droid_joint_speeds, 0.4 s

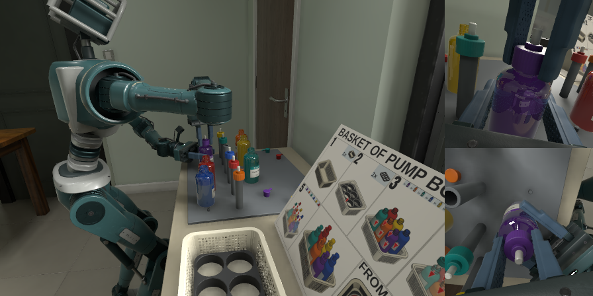R joints 82 62 -82 132 -92 94 168, 335 -220 943, 0 0 -100, -99 15 0, 31. L joints 40 8 -95 100 -52 -35 -88, 339 -227 895, 50 -86 0, -86 -50 0, 53. Torso joints 378. Base. Camera -114 -1010 1241, 52 78 -34, 82 -57 -4

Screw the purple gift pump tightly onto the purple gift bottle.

[0.01, 0.00, 0.01, 0.00, 0.02, 0.02, -0.02, 0.58, 0.00, 0.00, 0.00, 0.00, 0.00, 0.00, 0.00, 0.61, 0.000, 0.000, 0.000, 0.000]
